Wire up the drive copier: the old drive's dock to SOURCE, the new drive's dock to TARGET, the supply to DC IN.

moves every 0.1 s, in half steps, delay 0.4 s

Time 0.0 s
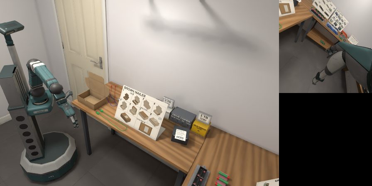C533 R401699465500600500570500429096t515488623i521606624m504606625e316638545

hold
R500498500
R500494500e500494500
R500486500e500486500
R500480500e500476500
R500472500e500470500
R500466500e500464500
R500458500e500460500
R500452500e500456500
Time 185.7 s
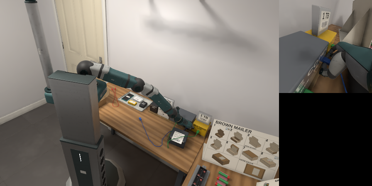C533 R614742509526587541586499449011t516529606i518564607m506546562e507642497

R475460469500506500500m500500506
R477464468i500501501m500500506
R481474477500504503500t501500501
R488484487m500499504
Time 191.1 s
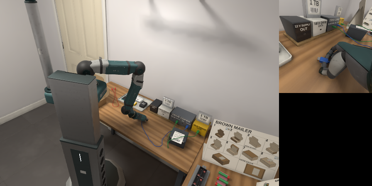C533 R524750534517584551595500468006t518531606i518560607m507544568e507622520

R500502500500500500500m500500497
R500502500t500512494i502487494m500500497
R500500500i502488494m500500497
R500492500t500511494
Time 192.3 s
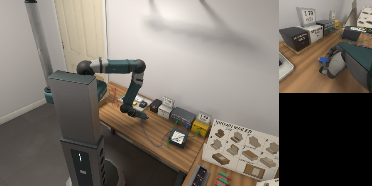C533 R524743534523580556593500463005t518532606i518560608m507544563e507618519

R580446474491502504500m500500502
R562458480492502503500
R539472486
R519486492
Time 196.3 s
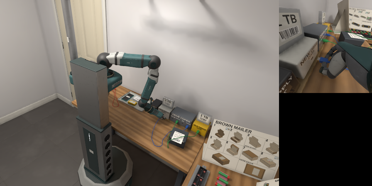C533 R563741534538583541576498435005t517532606i518560608m507545565e533612527

hold
R505500511500498500500
R511498519500494503500
R511498519
R509498513
R506500508
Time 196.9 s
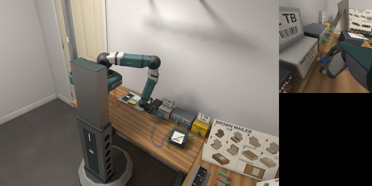C533 R563741534538583541576498435005t517532607i518560608m507545565e533613527

R505500506502500499500
R504500505
R504500505
R504500505500498500500
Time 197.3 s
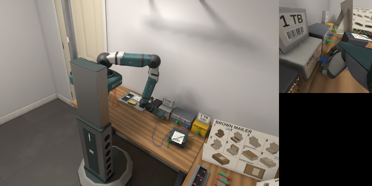C533 R565741537536583543577499437005t517532607i518560608m507545565e533612530

R504500505
Rt500503498m500500499
Rt500504497i501494497
Rt500505498i501493497m500500498
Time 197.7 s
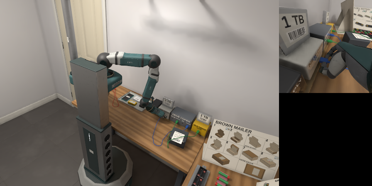C533 R566741538536583543578499437005t517532607i518560608m507545565e533612531

Rt500506497i501492496
Ri502491496
Rt501507496i502490495
R501500502t501509495i502489494
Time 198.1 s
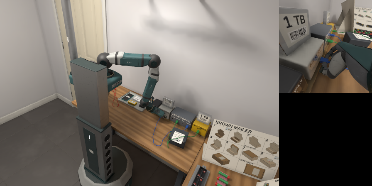C533 R566741538536583543578499437005t517532606i518560608m507545564e533612531

Rt502514493i503484491
R500498503502500499500t502515492i503484490
R502498506i503483490
R505500506502500499500i503483490
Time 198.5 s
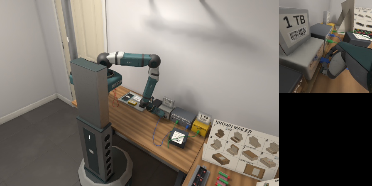C533 R566741538536583543578499437005t517532606i518560608m507545563e533612531

R507502510
R507500510500498500500
R508500511500498500500
R510500510
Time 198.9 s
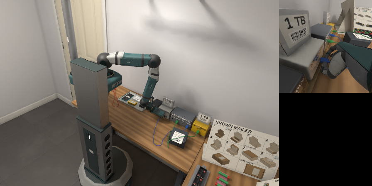C533 R566741539536582544578500437004t516533606i520560608m507545563e533612531

R510500510
R509500509500498500500
R505500504
R503500500
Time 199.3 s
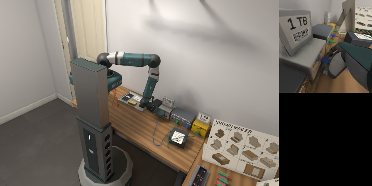C533 R567741541536582545578500438004t515533606i518561609m507545563e533612532

R502500499499500498500
hold
Rt505515492
hold
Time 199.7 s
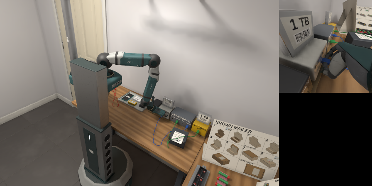C533 R568741541536582545579500438004t515533606i518561609m507545563e533612533

hold
Rt503508496i502490495
Rt499500500i500499500
Rt500497501i500502500
Rt499495501i499504500
Rt500495502i499505500
Rt500497500
Rt502499499i500502499m500499505
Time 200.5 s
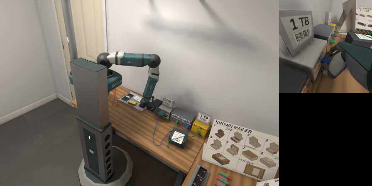C533 R567741541536582545579500438005t515533606i519560609m507545563e533612533

Rm500498507
R499500498m500498508
R498500497t501500500m500500506
R496492495m500501504
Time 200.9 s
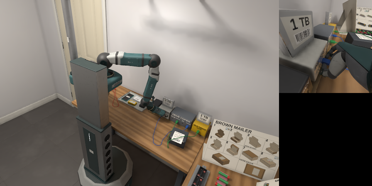C533 R568741541536582545579499438012t514528608i517565609m507545563e533612533

R496480495500502500500m500501503
R494468492
R488462487500504500500
R481460477500506500500
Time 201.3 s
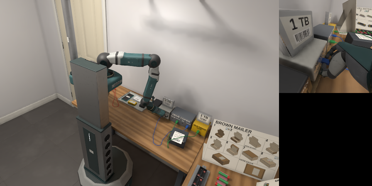C533 R568741541536582545579499438012t516528606i518566608m507542571e533612533

R477460468500508500500
R477464468500508500500
R481474474500508500500
R488486487
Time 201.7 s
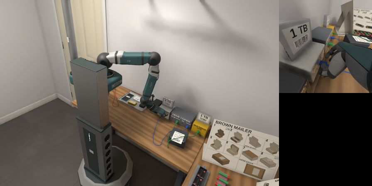C533 R566735539537582544578499437012t517528606i518566608m507543574e532606531

R495492494
hold
hold
hold
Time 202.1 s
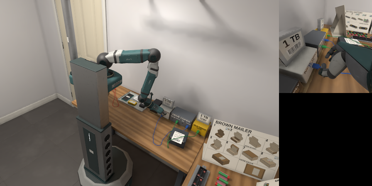C533 R562728533539582542574499433012t517528606i518566608m507543574e531600527

B496500500
B484500500
R499500498 B467500500
B454500500
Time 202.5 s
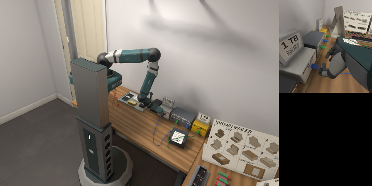C533 R561727532540582542573499432012t517528606i518566608m507543574e531599526

B450500501
B455500501
B467500501
hold
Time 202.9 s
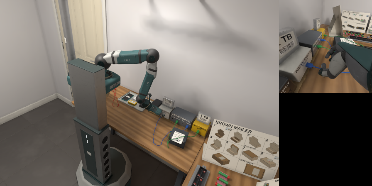C533 R557727525539582542573499432012t517528606i518566608m507543574e527599521

hold
hold
hold
hold
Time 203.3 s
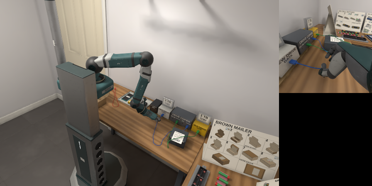C533 R547727511540582542574499432012t517528606i518566608m507543574e518599506

hold
hold
hold
hold
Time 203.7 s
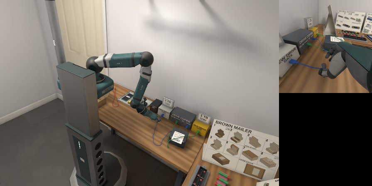C533 R548727512539582542574499432012t517528606i518566608m507543574e517599506

hold
R475492538498490501500i500501500
R452486574498480501500t500499500
R439482593498474501500
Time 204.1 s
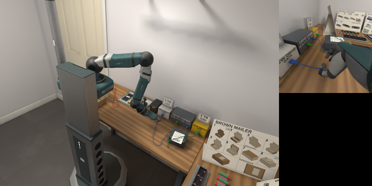C533 R548727512539582542574499432012t517528606i518566608m507543574e517599506

R439482596498472501500
R439484596498470501500
R439488596498470501500
R438492599498468501500
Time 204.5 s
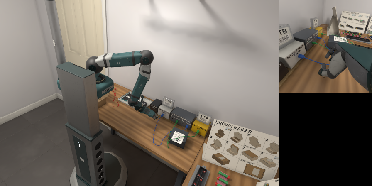C533 R541725521535582544579499439013t517527606i518567608m507543574e517598510

R438494599498466501500
R439496600498466501500
R438498599500464503500
R438500599498464501500
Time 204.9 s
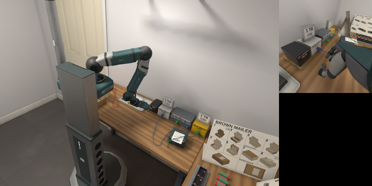C533 R530722537526583549589499454014t517527606i518567608m507543574e516597526

R438500599500464500500
R437500600500462500500
R437500600498462501500
R437498600498462501500
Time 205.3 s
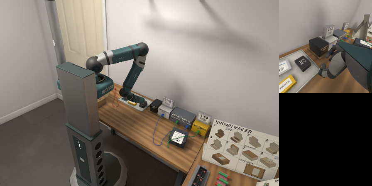C533 R516722559511585552598499480014t517527606i518567608m507543574e511597545

R437498600498464501500
R437500600498464501500
R437502600500466500500
R435504598500466500500
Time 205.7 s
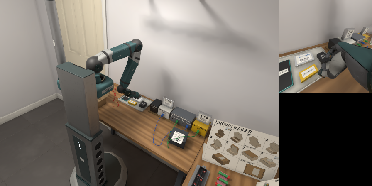C533 R503722578497585552600499506014t517527606i518567608m507543574e501596563

R436508596497468500500
R437516597497470500500
R437522597498472501500
R437528594500474500500
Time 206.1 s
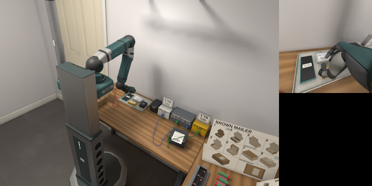C533 R491722596486586549596499528014t517527606i518567608m507543574e487593577

R438532592499474498500
R436536588499476498500
R434540582497476500500
R423546568500478500500
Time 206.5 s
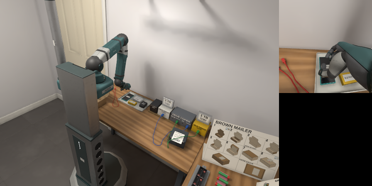C533 R477726617475587543587500550014t517527606i518567608m507543574e473594586

R418546547500478500500
R433538526500484500500
R456524514500490500500
R476512505
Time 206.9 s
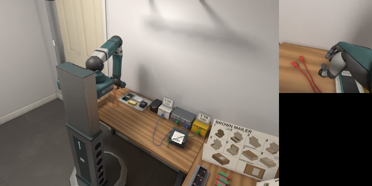C533 R465733633470587538578500563014t517527606i518567608m507543574e461600593

R488504501500498500500
hold
hold
R500500500
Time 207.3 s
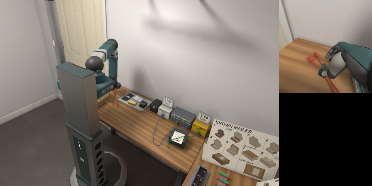C533 R451741640465588534570500572014t517527606i518567608m507543574e452608597

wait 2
R479526505500496500500
R461550508500492500500
R467554506500492500500
R485536503t500499500i499501500
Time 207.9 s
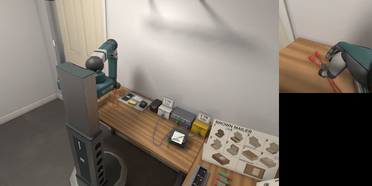C533 R450741640465588533569500572014t517527606i518567608m507543574e451608597

R502518503
R509506509500502500500
R506504515i500501500
R498504524500498500500
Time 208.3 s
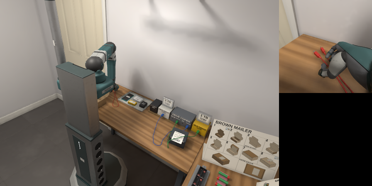C533 R445749641464588532566500575014t517527606i518567608m507543574e447616598

R488502531500496500500t500501500
R483502537500496500500
R481502536500496500500t500502500i500498500m500500499
R482502533500496500500t500504499i501496499m500500497
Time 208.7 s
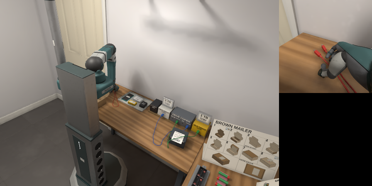C533 R445750643464587532566500575014t517526606i517567607m507543574e447618598

R488502521t500504499i501496499
R494502509500498500500t500499501i500501501m500500501
Ri499503502
Rt500502502i500497502
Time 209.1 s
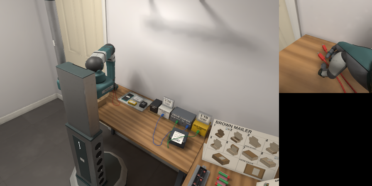C533 R443751649463587531564500577013t518527606i517567607m507543574e445619598

Rt500503501
Rt500504500
Rt500502499i500497499
Rt500506497i501493497m500500498
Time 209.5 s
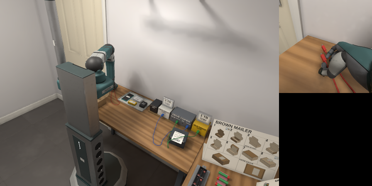C533 R441751652462587531563500578010t518529606i518565607m507543573e444619598

Rt501510495i502490494m500500497
Rt501511495i502489494m500500497
Rt501513494i502488494m500500497
Rm500500497
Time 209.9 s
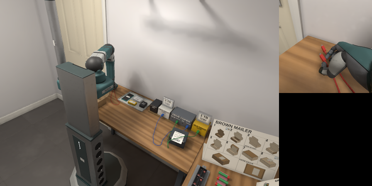C533 R441750652463587531563500578005t518532606i518562608m507543574e444619598

Rt502514492i503487493m500500497
Ri503486492m500500497
R500494500t502513493i503486493m500500497
R500486500i503487493m500500497
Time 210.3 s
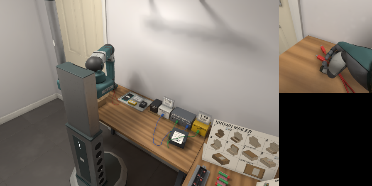C533 R441751652463587531563500578000t518536605i519558606m507543571e444619598

R502472499t501511494i502488494m500500497
R505460496500502500500t501507496i502492496m500500497
R507450493t500504498i501495498m500501498
R507448493
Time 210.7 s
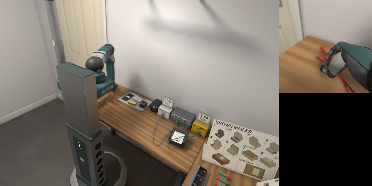C533 R441750652462587531563500578000t518536606i518558607m507544567e444619598

R505456494500502500500t500503498
R504470495i501496498
R500484497m500500501
R500494500
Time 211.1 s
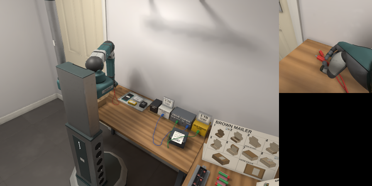C533 R442743651463587531564500577000t518536606i519558608m507544563e444611598

Ri500497498
Rm500500501
R499504498
R492526486499498498500
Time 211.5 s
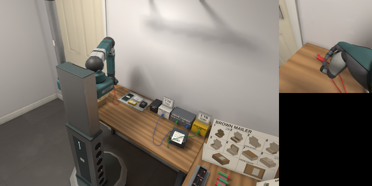C533 R443736650463587531564500577000t518536606i519557608m507545563e445604597

R486552473499496498500
R485564472499496498500
R489560481499496498500
R495542489
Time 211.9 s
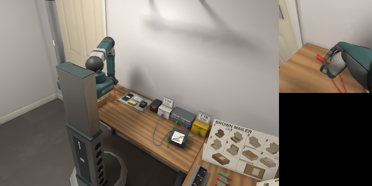C533 R443736650463587531564500577000t518536606i518557608m507544564e445605597

R499522496
R500508500
R500506500t500502499i500498499
Rt500501500i500499500
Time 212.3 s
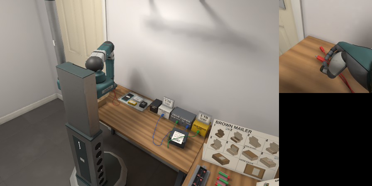C533 R440748645463588529562500578000t518536606i518557608m507544564e444615598

Rt500499500i500501500
Rt500496500i500503500
Rt500494500i499506500
Rt500492502i499509501m500499504
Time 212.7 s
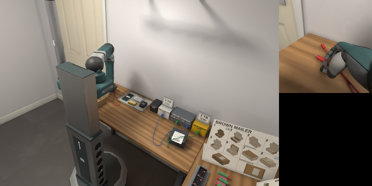C533 R440750645463588529562500579000t518536606i518557607m507544564e443618598

Rt499491503i498509501m500500506
Rt499493502i499507501m500500506
Rt499494501i499505501m500500506
Rt499497500i500502500m499500505
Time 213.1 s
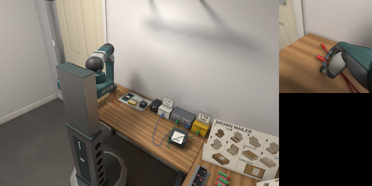C533 R440751645463588529562500579003t518533605i518559607m507544564e443618598

Rt499503499i500497499m500500502
Rt500508498i501492498m500500498
Rt500513496i502488496m500500497
Rm500500497
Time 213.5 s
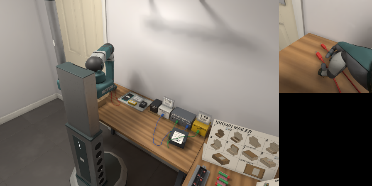C533 R440750645463588529562500579014t518527606i517568607m507544571e443618598

Rt500505499i500496499m500500497
Rt499491503i498508504m500499503
Rt499487504i498510504
Rt500491503i499507503
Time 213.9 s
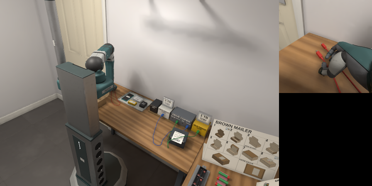C533 R440751644463588529562500579005t518533604i518561605m506544571e443618598

Rt500495502i499505501m500501502
Rt500497501i500503501
R502498499t499496501i499504501
R504484499502504503500
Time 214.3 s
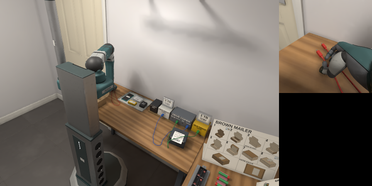C533 R440751645463588529562500579006t518531605i518563607m506543572e443618598

R510474500506508505500
R520478500511516512500t500501500i500499500
R528486502516522516500
R534494503517524517500
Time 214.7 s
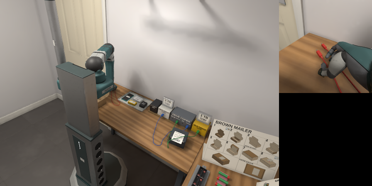C533 R440751645463588529562500579012t518527606i518566607m506544574e444618598

R531496502516522516500
R523498501511516512500
R513498501507510507500
hold
